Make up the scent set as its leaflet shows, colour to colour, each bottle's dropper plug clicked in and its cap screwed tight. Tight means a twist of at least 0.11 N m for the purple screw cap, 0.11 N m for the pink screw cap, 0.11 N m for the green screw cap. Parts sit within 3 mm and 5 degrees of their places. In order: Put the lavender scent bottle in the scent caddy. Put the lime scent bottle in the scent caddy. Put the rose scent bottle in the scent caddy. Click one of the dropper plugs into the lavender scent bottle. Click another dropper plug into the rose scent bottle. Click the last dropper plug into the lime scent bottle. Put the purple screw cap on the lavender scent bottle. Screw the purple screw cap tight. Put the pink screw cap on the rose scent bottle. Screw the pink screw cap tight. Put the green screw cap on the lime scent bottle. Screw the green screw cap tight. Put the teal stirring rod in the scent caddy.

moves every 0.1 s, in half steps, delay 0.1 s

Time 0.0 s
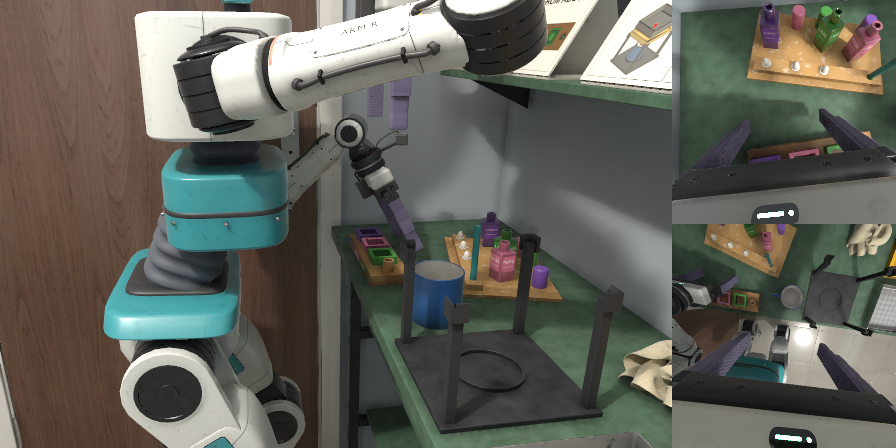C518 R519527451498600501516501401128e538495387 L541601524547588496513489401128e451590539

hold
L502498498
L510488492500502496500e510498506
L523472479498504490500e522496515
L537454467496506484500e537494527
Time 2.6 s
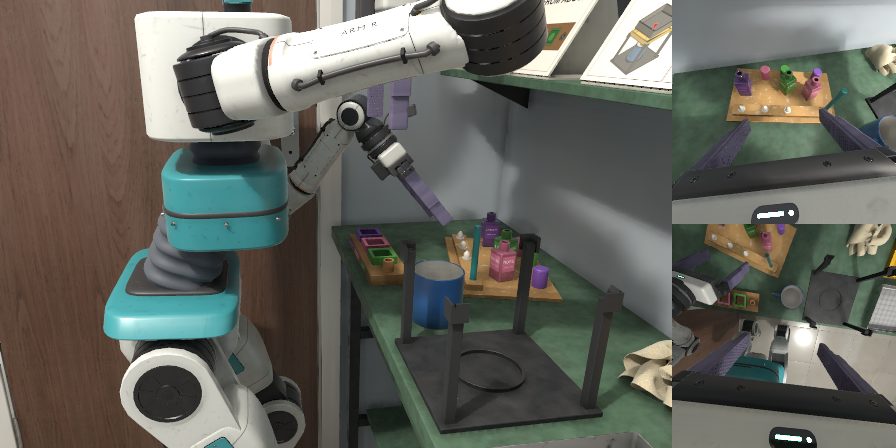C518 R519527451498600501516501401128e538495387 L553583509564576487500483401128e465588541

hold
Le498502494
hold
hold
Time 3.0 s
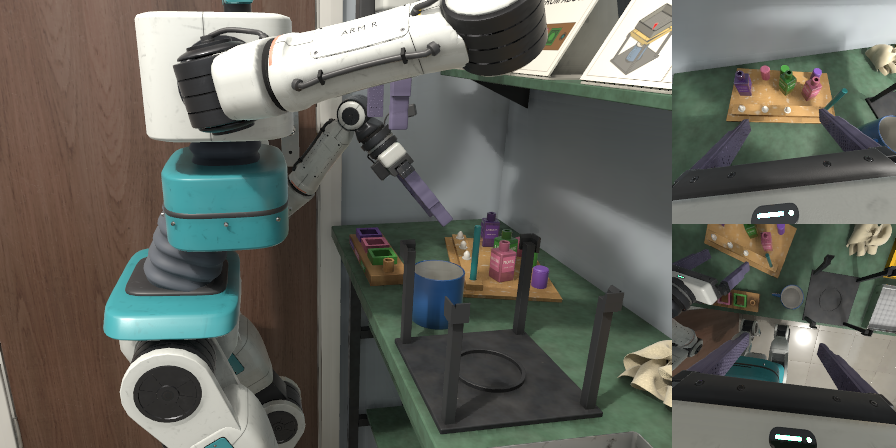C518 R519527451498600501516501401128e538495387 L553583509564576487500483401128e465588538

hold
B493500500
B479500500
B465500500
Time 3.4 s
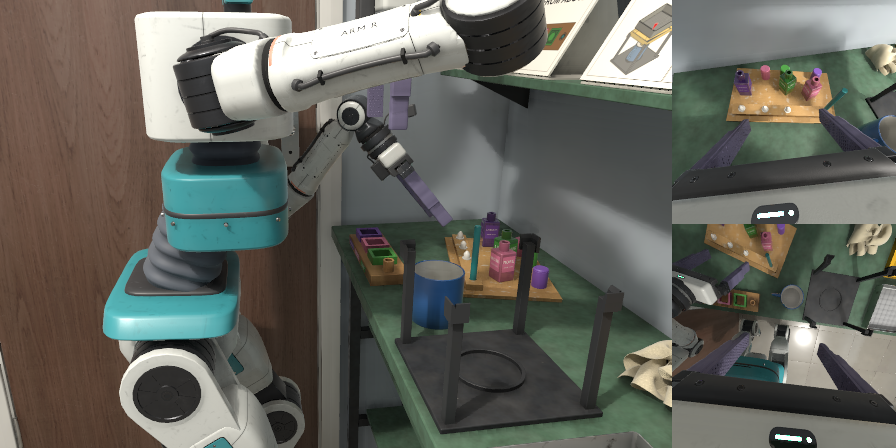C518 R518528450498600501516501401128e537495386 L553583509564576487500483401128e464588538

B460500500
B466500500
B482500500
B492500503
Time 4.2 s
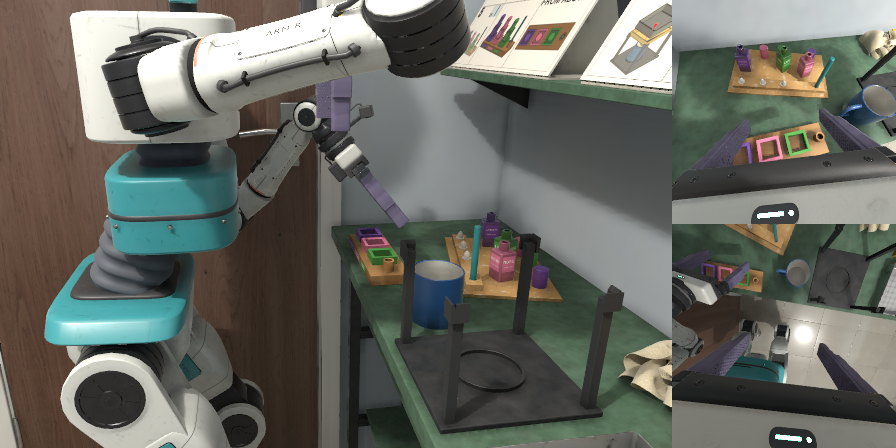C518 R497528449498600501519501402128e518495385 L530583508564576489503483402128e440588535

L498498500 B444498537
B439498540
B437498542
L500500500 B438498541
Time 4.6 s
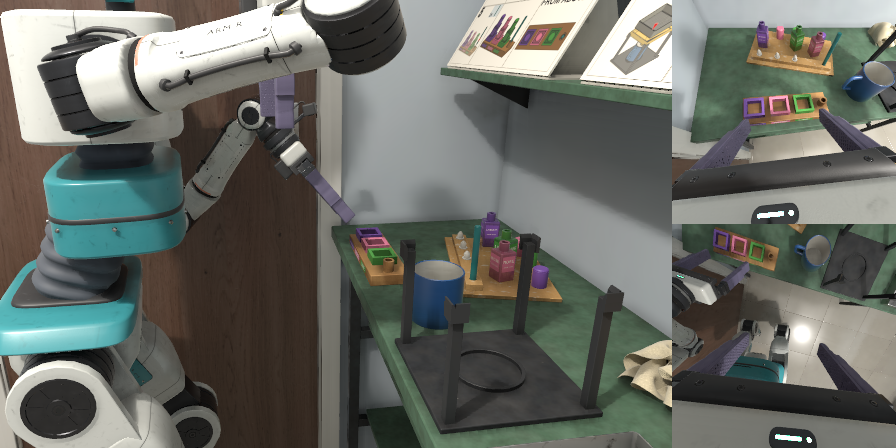C518 R475528451498600500529501404128e503495391 L501583514565576496514483402128e409588530

B441498539
B447498535
B456498529
B467499522
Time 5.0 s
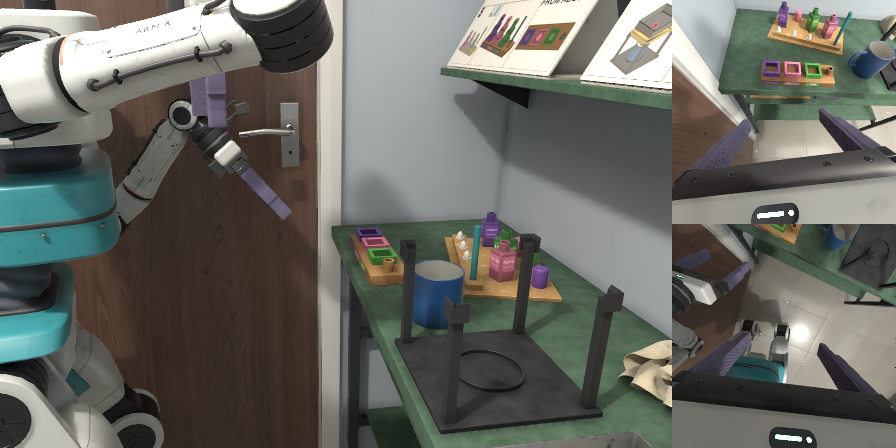C518 R451527451498600500541501409128e486495394 L470582517565576504525483405128e377588522

B479500515
L502502500 B491500507
B499500498
B501500490
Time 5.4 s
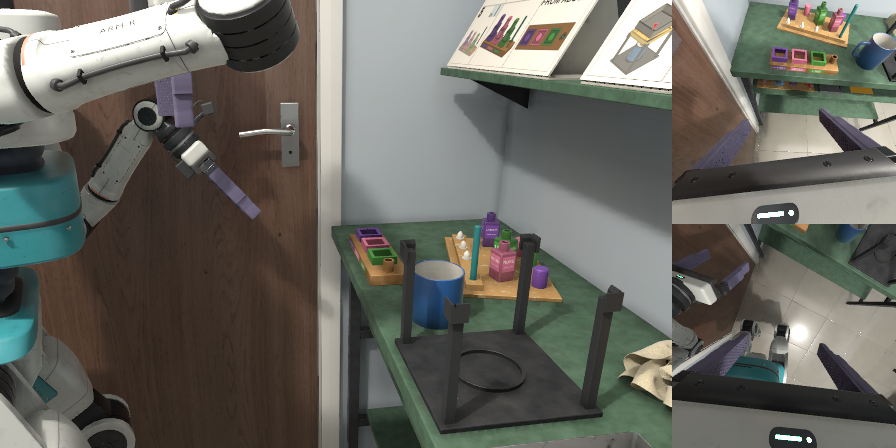C518 R441527450498600500545501411128e480495395 L457582517565575507530483406128e364589518

B501500483
B500500477
R500500498 L502500498 B499500470
B499500464
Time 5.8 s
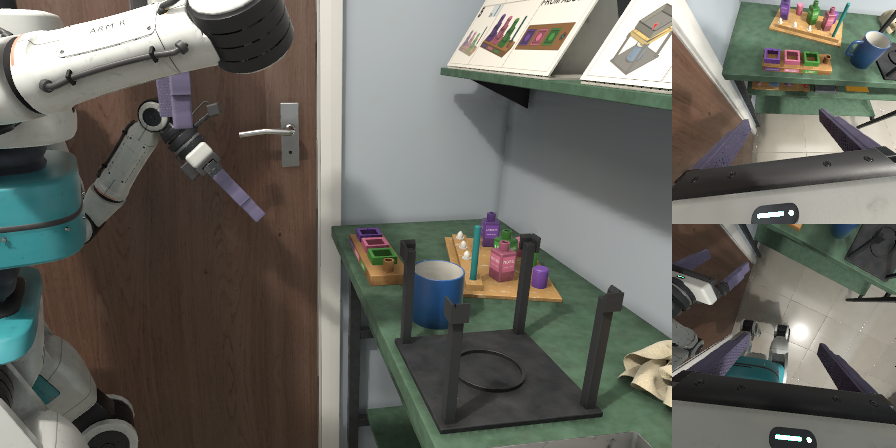C518 R442527447498600500541501409128e478495390 L461583512565576504525483405128e368588518

B500500458
B500500452
B500500446
B500500440
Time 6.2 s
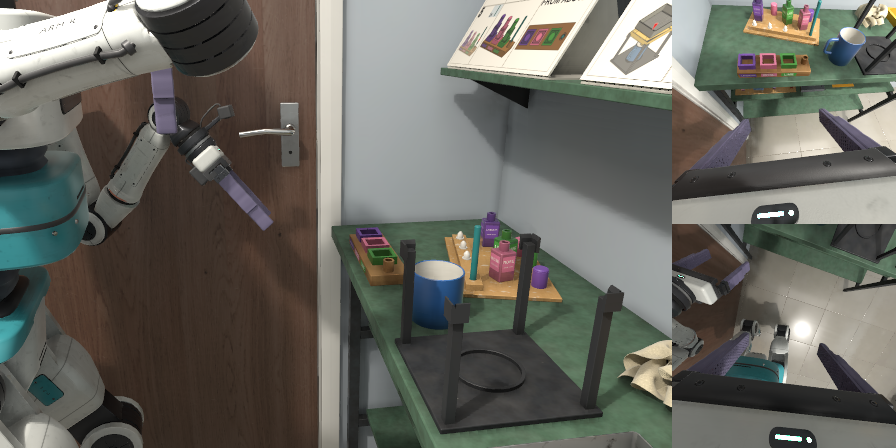C518 R442527437498600500529501404128e469495376 L468583500565576496513483402128e377588517

B500500436
B500500432
R500500498 B500500428
L500500498 B500500424
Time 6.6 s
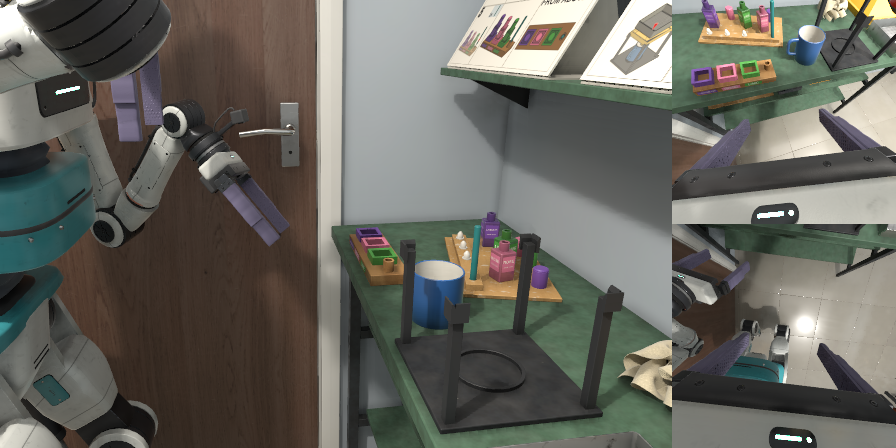C518 R438527423498600501510501400128e454495358 L476583479563576483494483402128e390588513

B500500422
B500500420
B500500418
B500500417
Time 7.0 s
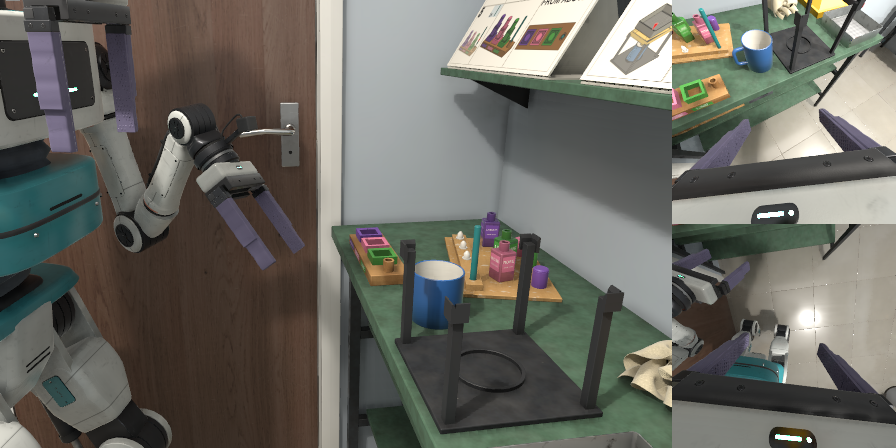C518 R430527406498600501486501401128e430495339 L481583452557576469471483406128e405588506

B500500417
B500500417
B500500418
B500500419
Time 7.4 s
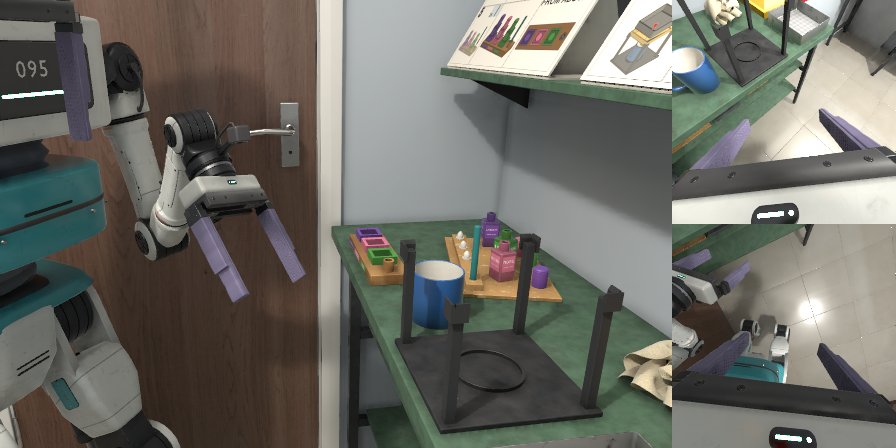C518 R418527391499600502461501408128e400495327 L478583423547576455448483416128e418588494

B500500421
B500500423
B500500427
B500500430
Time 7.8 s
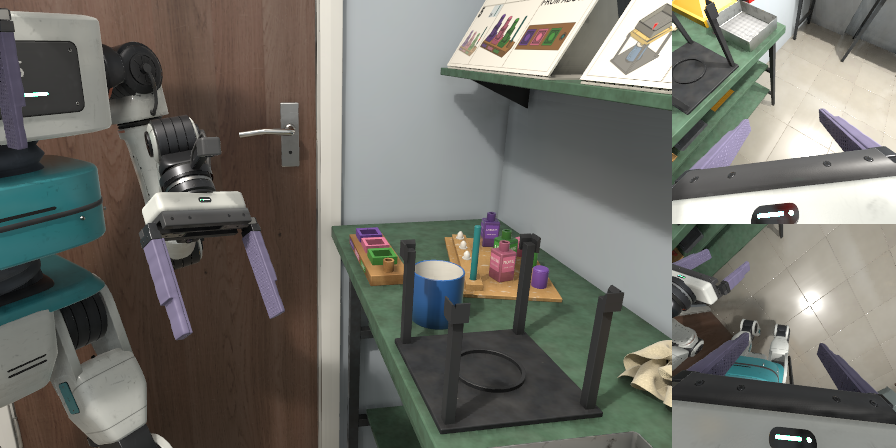C518 R403527381499600502440501420128e370495322 L469583396535576445429483431128e428588480

B500500434
B500500439
B500500444
B500500450
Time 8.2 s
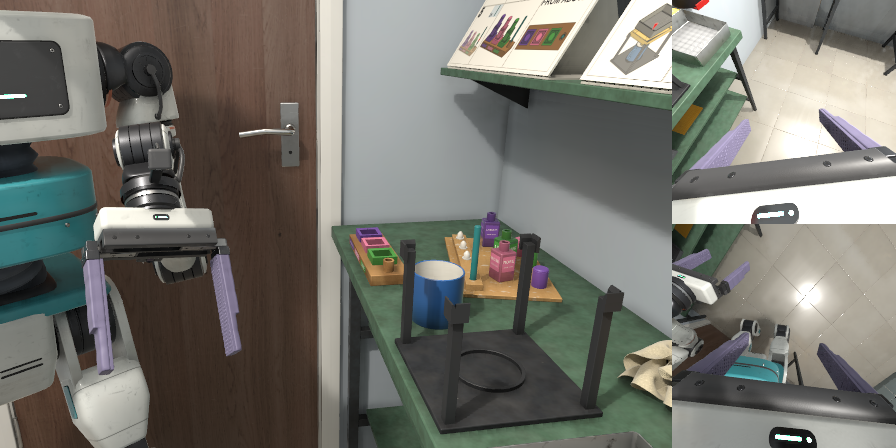C518 R388527375500600502425501434128e345495324 L456583376523576439417483447128e433588467

B500500455
L502500502 B500500461
R502500502 B500500468
B500500475
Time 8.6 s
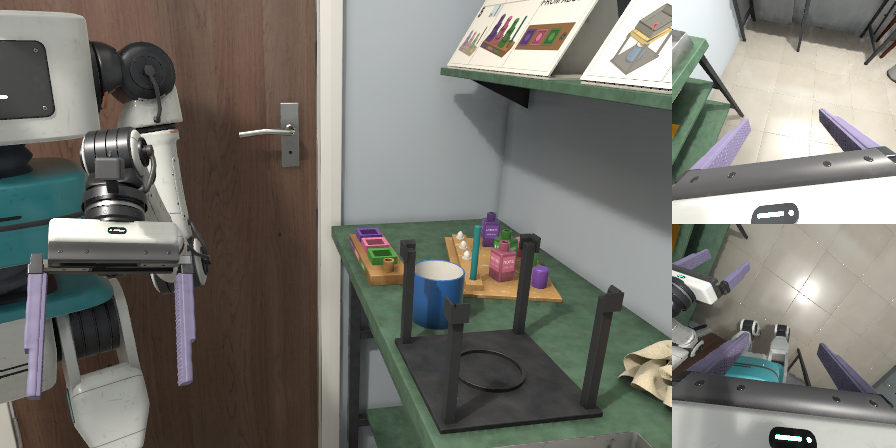C518 R378527372500600502417501445128e328495328 L445583365515576436410483459128e436588457

B500500481
B500500488
L500500502 B500500495
hold
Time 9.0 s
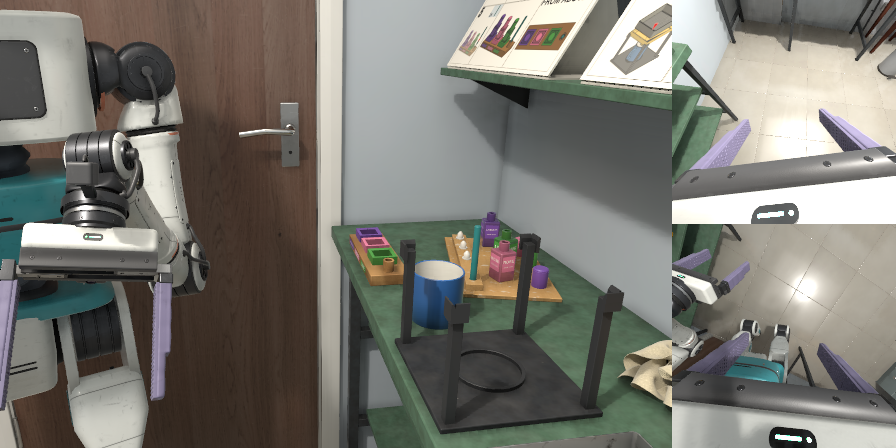C518 R374527372500600502413501450128e321495331 L440583360511576436408483465128e436588453

L502500500
hold
hold
hold
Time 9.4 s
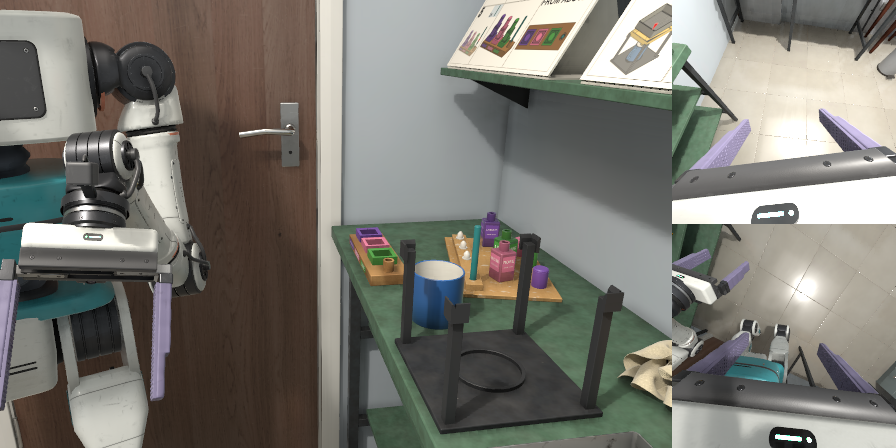C518 R373527372500600502413501450128e321495331 L441583360511576436408483465128e436588453

L510500502
L520498505502500500496
L538496511
L558494516504498498491
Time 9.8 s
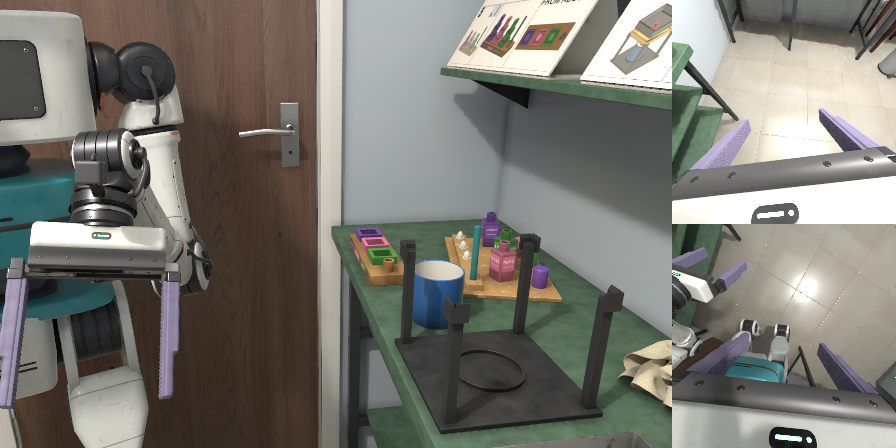C518 R373527372500600502413501450128e321495331 L444582361510576436408483465128e437588453

L577494522506498498500
L589494530506498498494
L591494538506496498500
L587494542506496498495
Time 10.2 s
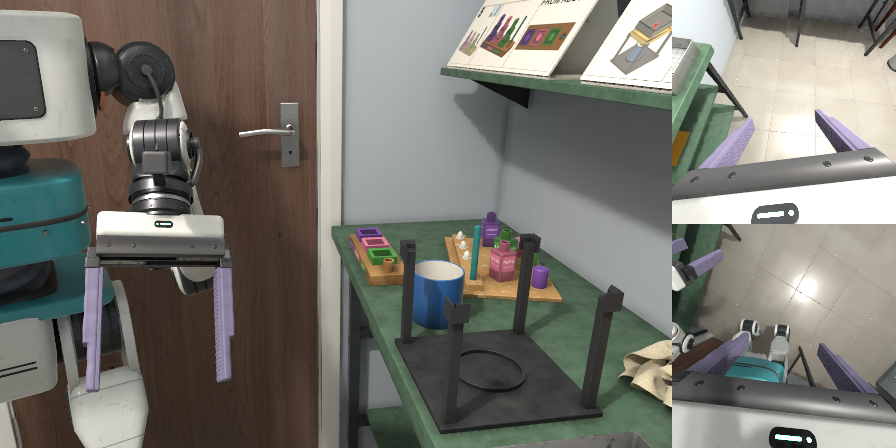C518 R373527372500600502413501450128e321495331 L461581367512578439408485463113e445587455

L581494546506498498500
L577494548508498498495e561480540
L571494550508496496500e578468558
L569494552506496496494e576464568
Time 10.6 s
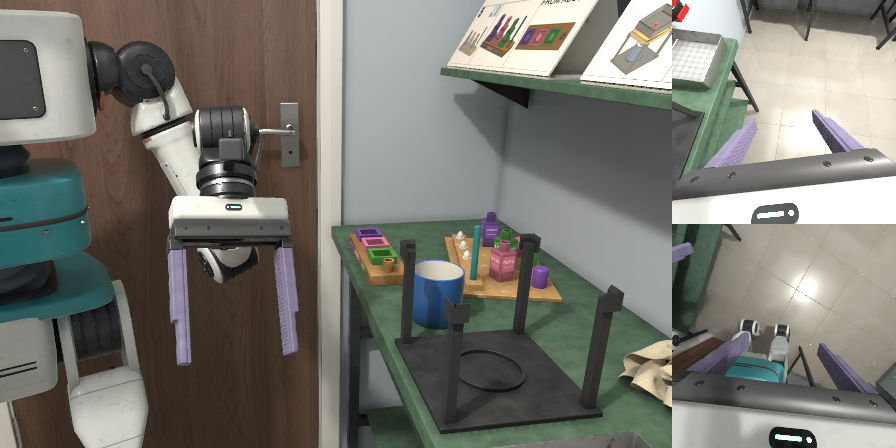C518 R373527372500600502413501450128e321495331 L478580377514581443409489461103e456584461

L561496552506496498500e564460572
L557496555508498498494e556454575
L554496559508498498500e548450581
L550496567506496498495e528460575
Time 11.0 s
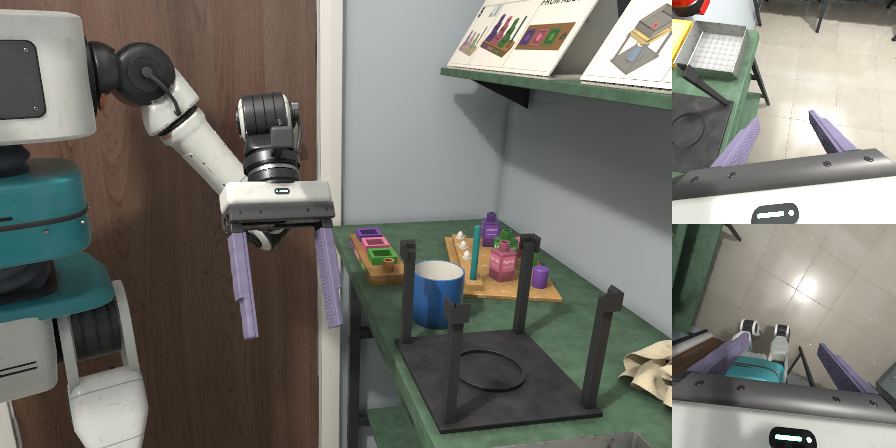C518 R373527372500600502413501450128e321495331 L492578389517584448409493459091e470575477

L544496575506496498500e512466578
L540496579506498498494e500466578
L536496583508498498500
L532498587508498498495
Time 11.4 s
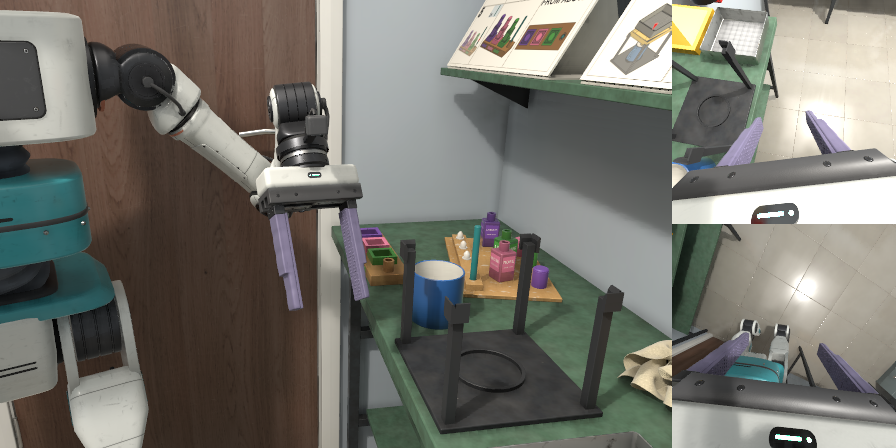C518 R373527372500600502413501450128e321495331 L501577406519585452410496456080e473567495

L530500593508498498500e468486565
L527502597508496498496e464484567
L520500586e464480559
L512500568506498498500e469484545
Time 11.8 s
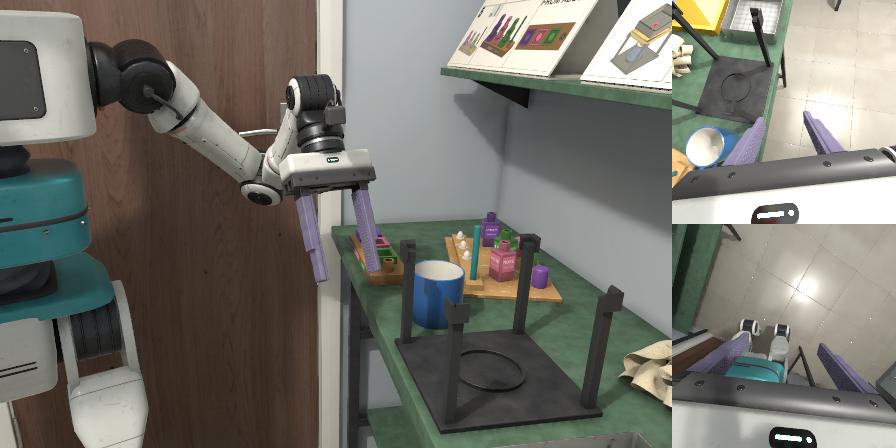C518 R373528372500600502413501450128e321495331 L507577426521587456411499455071e466564508

L507502546e479492525
L503502528
L502502514
hold
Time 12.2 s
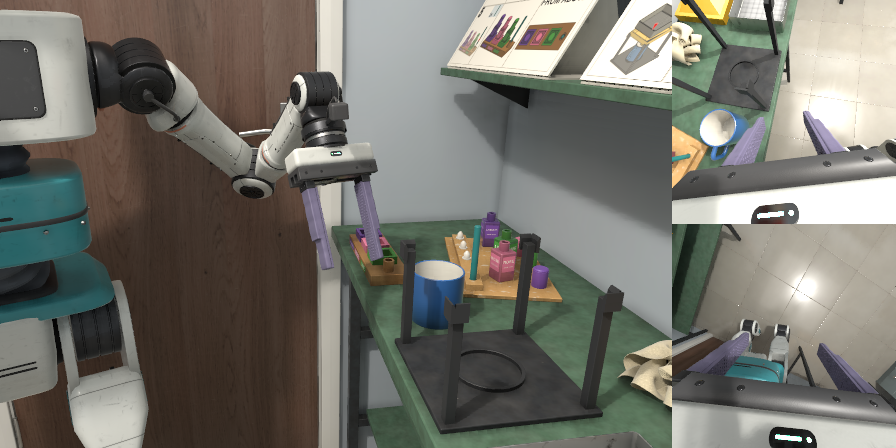C518 R373527372500600502413501450128e321495331 L508577435522588458411501454071e460562515

L500500500
hold
hold
B503500505
B509500513
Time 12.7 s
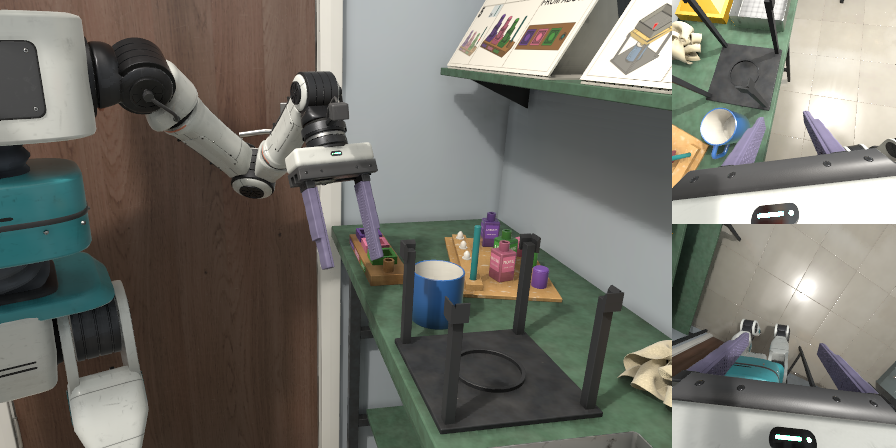C518 R374527372500600502413501450128e321495331 L508577436522588458411501454071e460562515

B517500522
L502502500 B524501530
B530501538
R502500500 L500502502 B535501546
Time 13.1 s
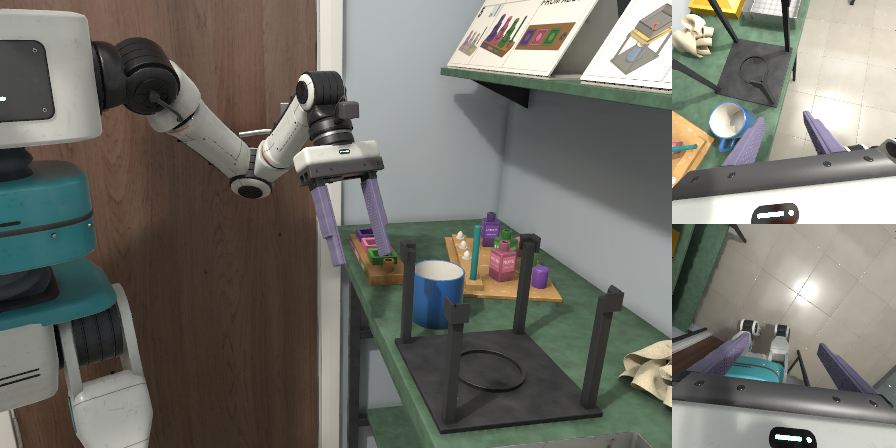C518 R383527366500600502417501444128e331495323 L513577439525588460415501448071e459562515

B541502554
B546503561
B550503566
R502500500 B553503570
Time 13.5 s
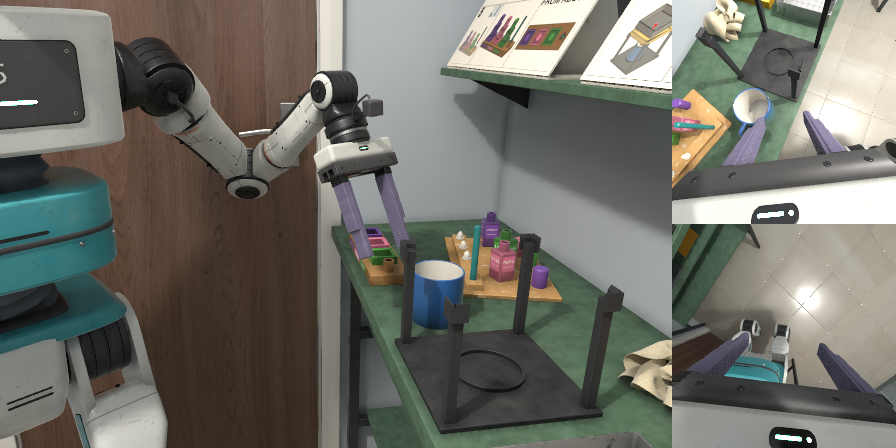C518 R408527355500600502428501430128e362495304 L522577450532588465425501434071e457563515

L500500502 B556504574
B559505578
B560505580
R502500502 B561504581
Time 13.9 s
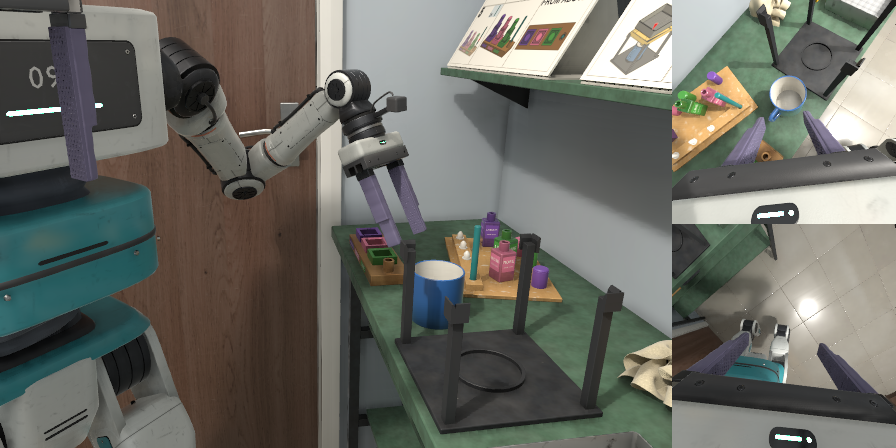C518 R443527347499600502446501416128e409495287 L533577465539588473442501418071e454563513

B561504581
B560505580
B559505578
B557504575
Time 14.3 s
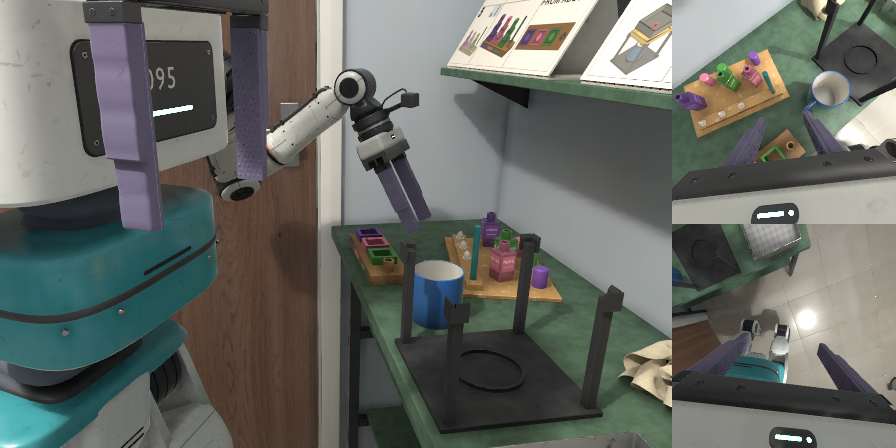C518 R482527347498600502468501405128e463495281 L540577484544588483464501407071e451563511

B553503571
B549503566
R498500500 B546503560
L500500500 B541502554
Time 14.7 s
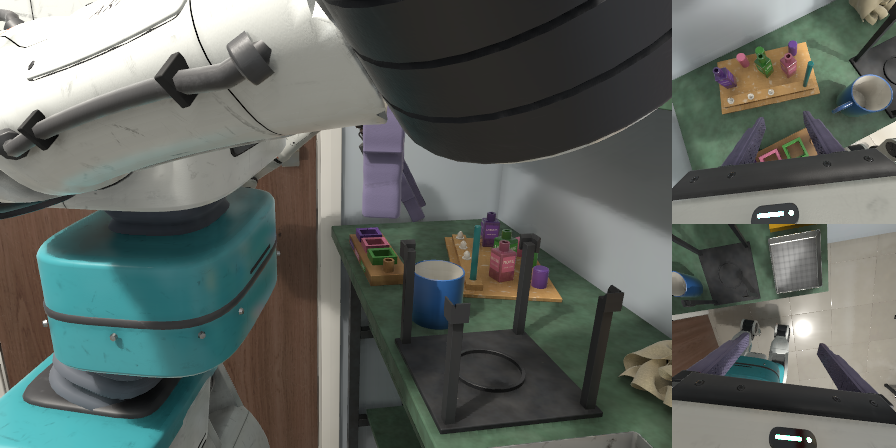C518 R514527355498600501489501401128e511495287 L541577502547588493485500401071e449563509

B535501547
B529501539
B524501531
L502500500 B517500523
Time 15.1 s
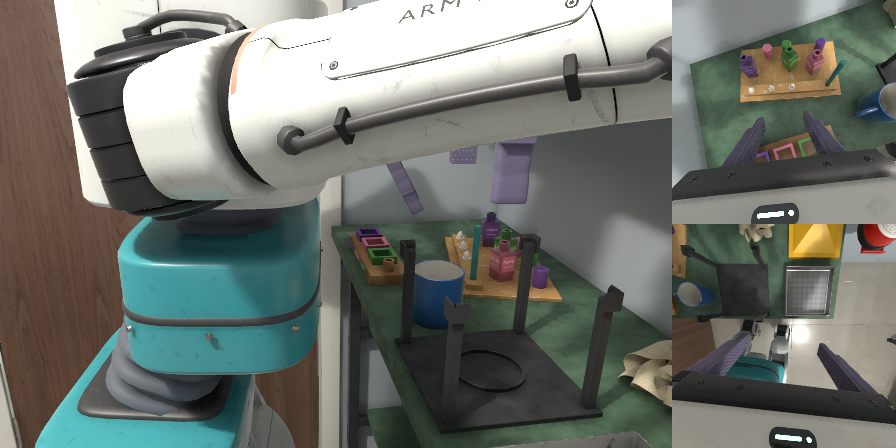C518 R534528364498600501503501400128e542495297 L541577512547588500498501400071e448563508

B510500514
L500498498
R498498498
hold
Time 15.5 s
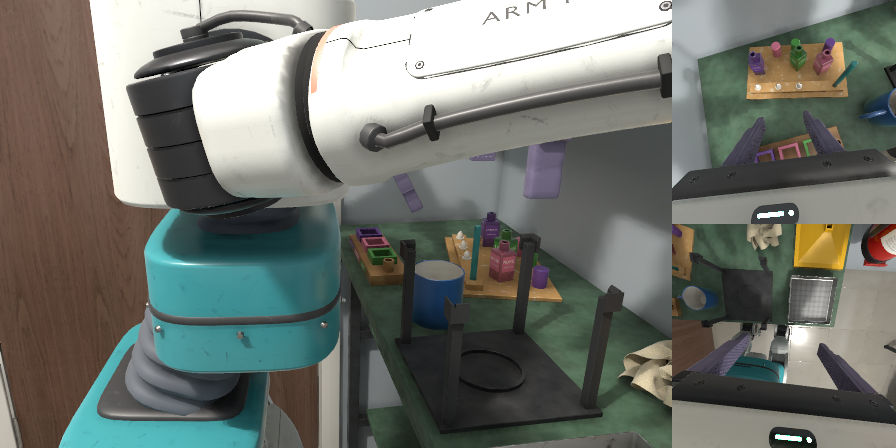C518 R538527367498600501506501400128e552495301 L541577515547588501502501400071e448562507

hold
hold
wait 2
L504502504
L510504510500502502497
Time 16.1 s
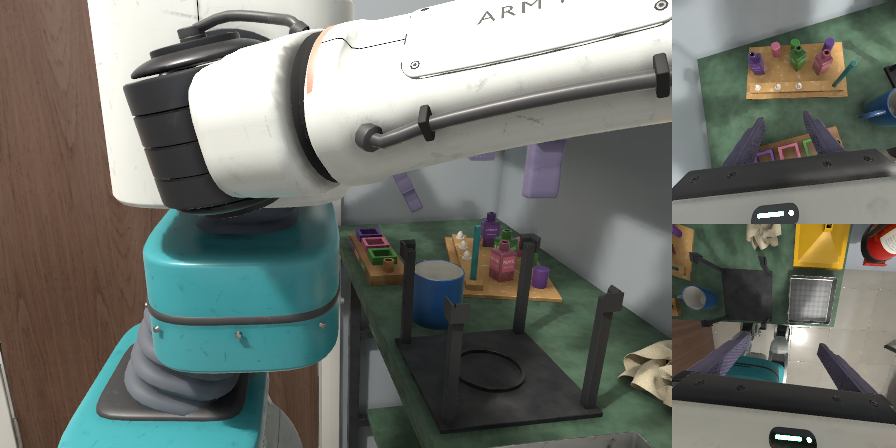C518 R538527366498600501506501400128e551495301 L541577515547588501502501400071e448562507

L519506520
L529510527500504502500
L539514535500504504500
L549516539500504504500
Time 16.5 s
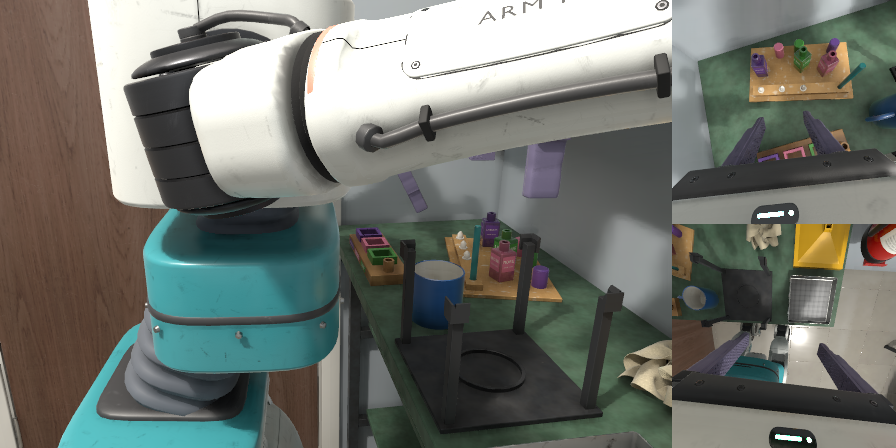C518 R538527366498600501506501400128e551495301 L545579519546589500500500400071e451560511

L553520535502506502493
L555524531502506502491
L555526527
L557524525500502500500
